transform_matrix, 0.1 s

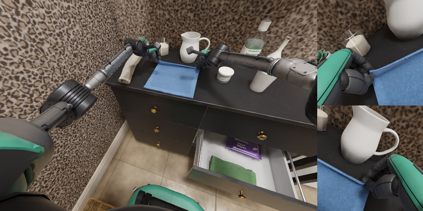R 768 14 877, 28 21 -94, 96 1 29, 0, tips 15 49 121, 25 51 125, 3 54 126, -13 48 122, -27 50 110. L 761 247 872, 22 -21 -95, -97 2 -23, 0, tips 14 -49 120, 20 -60 126, 4 -52 123, -13 -51 122, -28 -54 109. Base. Head 18 42. Camera 145 26 1263, 59 23 -77, 30 -95 -5
right matrix: -0.071 0.957 0.281 0.768 0.978 0.011 0.208 0.014 0.196 0.289 -0.937 0.877; gripper: 0.000; thumb: 0.015 0.049 0.121; index: 0.025 0.051 0.125; middle: 0.003 0.054 0.126; ring: -0.013 0.048 0.122; little: -0.027 0.050 0.110
left matrix: -0.064 -0.974 0.217 0.761 -0.979 0.018 -0.205 0.247 0.196 -0.225 -0.954 0.872; gripper: 0.000; thumb: 0.014 -0.049 0.120; index: 0.020 -0.060 0.126; middle: 0.004 -0.052 0.123; ring: -0.013 -0.051 0.122; little: -0.028 -0.054 0.109
base: 0.000 0.000 0.000
head: 0.313 0.734

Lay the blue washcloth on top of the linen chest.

right matrix: -0.074 0.952 0.298 0.770 0.979 0.012 0.205 0.014 0.192 0.307 -0.932 0.878; thumb: 0.016 0.048 0.121; index: 0.021 0.048 0.123; middle: 0.004 0.053 0.124; ring: -0.013 0.054 0.122; little: -0.027 0.054 0.109
left matrix: -0.067 -0.970 0.235 0.764 -0.978 0.018 -0.208 0.246 0.198 -0.244 -0.949 0.873; thumb: 0.016 -0.046 0.121; index: 0.021 -0.052 0.124; middle: 0.004 -0.056 0.124; ring: -0.013 -0.057 0.122; little: -0.028 -0.059 0.109
